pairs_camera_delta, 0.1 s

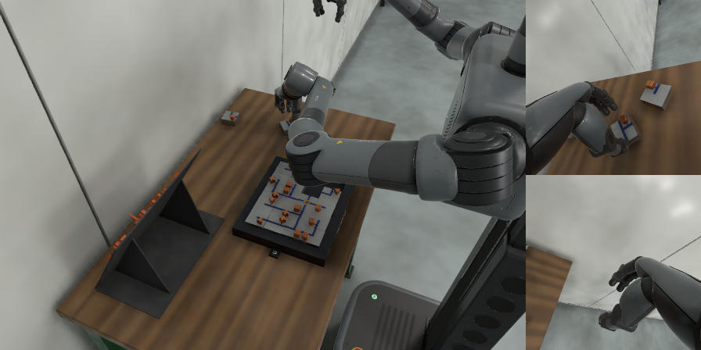R 205 -500 1277, 1 71 70, -71 -49 50, 52, tips 17 13 124, 27 81 125, 6 81 124, -13 40 66. L 85 -189 1294, 1 72 70, 28 67 -69, 55, tips 17 -11 124, 27 -82 125, 6 -83 124, -13 -40 66. Base. Camera 836, -1 -71 -70

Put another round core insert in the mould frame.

R: position x=+0 y=+0 z=-1 grip=-1 thumb thumb_x=+0 thumb_y=+0 thumb_z=+0 index index_x=+0 index_y=+1 index_z=+0 middle middle_x=+0 middle_y=+0 middle_z=+0 ring ring_x=+0 ring_y=+0 ring_z=-1 | L: position x=+0 y=+3 z=+2 rotation rx=+0.3 ry=-0.1 rz=+0.1 grip=+1 thumb thumb_x=+0 thumb_y=+0 thumb_z=+0 index index_x=+0 index_y=+1 index_z=+0 middle middle_x=+0 middle_y=+0 middle_z=+0 ring ring_x=+0 ring_y=+0 ring_z=+0 | base forward=+0 left=+0 turn_left=+0.0
